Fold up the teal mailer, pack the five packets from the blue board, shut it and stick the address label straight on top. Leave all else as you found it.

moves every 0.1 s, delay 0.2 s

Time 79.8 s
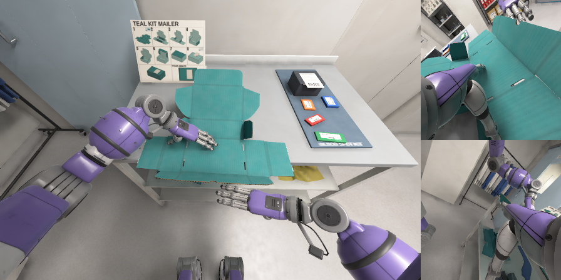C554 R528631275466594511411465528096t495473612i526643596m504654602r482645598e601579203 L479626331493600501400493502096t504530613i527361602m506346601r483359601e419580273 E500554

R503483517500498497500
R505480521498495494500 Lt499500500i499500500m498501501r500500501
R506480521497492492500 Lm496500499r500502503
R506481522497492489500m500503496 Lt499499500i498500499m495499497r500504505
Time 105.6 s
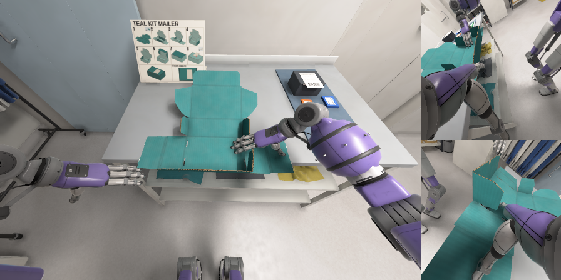C554 R549626324509600500401509508096t518469613i526643597m504656598r482646594e596580258 L424611283490599496406490467096t517531614i527357597m504347602r482355597e376511235 E500554

L532520496499499501500
L539523498499499501500
L532519504500497501500
R502508499 L521511512501497501500
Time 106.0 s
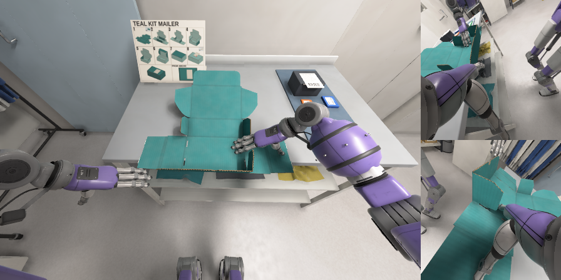C554 R549625324508600500401508508096t516470614i526641600m504655601r482645597e596580258 L435618282489599495407488466096t517531614i527357597m504347602r482355597e374528233 E500554

L510500521
L504495525
L503494526500501500500
L504494526500502500500r499501502
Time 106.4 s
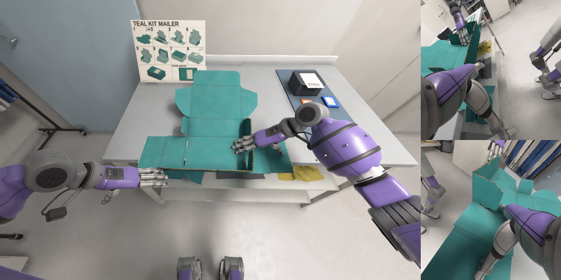C554 R549625324508600500401508508096t515470614i526641600m504655601r482645597e596580258 L440620288488599495408488464096t517531614i527357597m504347602r483356597e379552229 E500554

L504494525500502500500r498503504
L506494525500502500500r497503504
L509496524500502500500r496500500
L513496523r499497497
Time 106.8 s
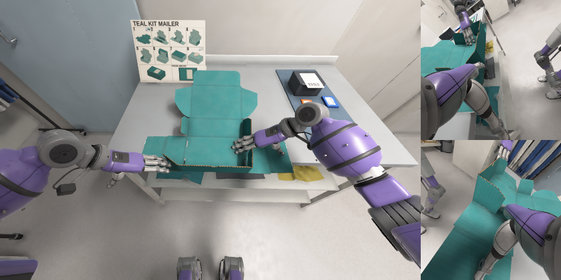C554 R549625324508600500401508508096t515470614i526641600m504655601r482645597e596580258 L442617298488599495407487467096t517531614i527357597m505347602r483358601e383561236 E500554

L515497521501502500500m498497498r501497496
L517498520501503500500m497498498r502498497
L519499517500503500500m497497497
L521501513500504500500m498497497
